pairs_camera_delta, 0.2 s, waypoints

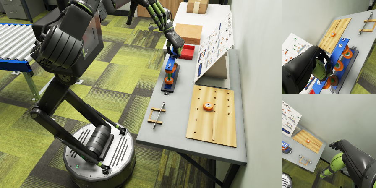R 15 -236 740, 3 75 67, 96 16 -22, 96, tips 15 -12 123, 21 106 124, 4 106 125, -13 107 122, -28 104 102. L 176 -198 1198, 3 74 67, -69 -47 55, 0, tips 16 -34 106, 19 -56 108, 6 -44 65, -9 -40 58, -21 -40 53. Base. Camera 1599, -3 -75 -67

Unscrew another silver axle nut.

R: position x=-1 y=+0 z=+0 rotation rx=+0.0 ry=+0.1 rz=-0.1 | L: position x=-3 y=+1 z=+0 rotation rx=-0.6 ry=-14.9 rz=-13.2 grip=-1 thumb thumb_x=+3 thumb_y=-4 thumb_z=-2 index index_x=+1 index_y=+5 index_z=-3 middle middle_x=+0 middle_y=+0 middle_z=-1 ring ring_x=+0 ring_y=+0 ring_z=-1 little little_x=+0 little_y=-1 little_z=-1 | base forward=+0 left=+0 turn_left=+0.0
